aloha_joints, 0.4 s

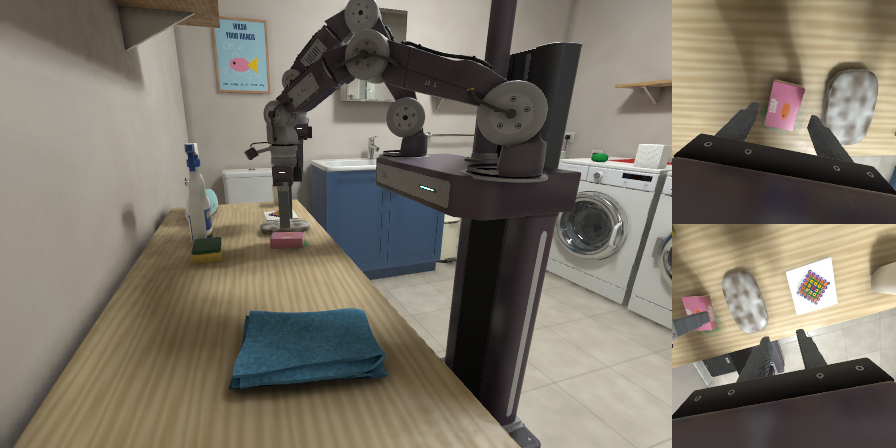R joints 32 20 115 1 45 -29, 343 -362 172, 1 1 -100, -6 -100 -1, 40. L joints -44 60 62 0 58 30, 417 -157 75, 0 0 -100, -25 -97 0, 78. Torso joints 644. Camera 543 678 317, -29 -91 -30, -95 30 0
[-0.767, 1.056, 1.079, -0.002, 1.008, 0.518, 0.71, 0.558, 0.345, 2.012, 0.013, 0.781, -0.509, 0.36, 0.644]

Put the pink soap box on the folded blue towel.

[-0.771, 1.064, 1.070, 0.003, 1.005, 0.519, 0.71, 0.567, 0.355, 1.997, 0.001, 0.787, -0.508, 0.36, 0.644]
